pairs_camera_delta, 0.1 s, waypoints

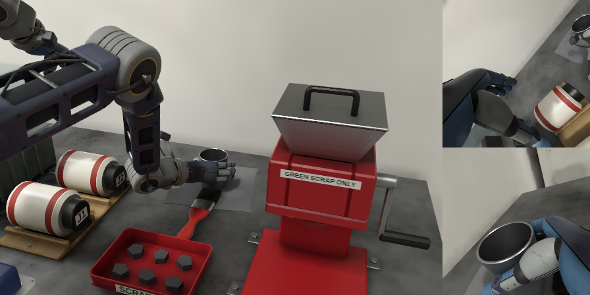R -19 43 1068, 29 -9 95, 95 14 -27, 81, tips 13 -10 103, 18 89 104, 3 89 105, -11 90 102. L -329 -124 839, -1 89 45, -30 42 -85, 81, tips 13 10 103, 18 -89 104, 3 -89 105, -11 -90 102. Camera 580, 1 -89 -45

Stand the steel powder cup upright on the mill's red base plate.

R: position x=+0 y=+0 z=+0 rotation rx=+0.1 ry=-0.4 rz=+0.1 grip=-4 thumb thumb_x=+0 thumb_y=+5 thumb_z=+1 index index_x=+0 index_y=-6 index_z=+1 middle middle_x=+0 middle_y=-5 middle_z=+0 ring ring_x=+0 ring_y=-5 ring_z=+0 | L: position x=+1 y=+0 z=+0 rotation rx=+0.1 ry=+0.0 rz=+0.0
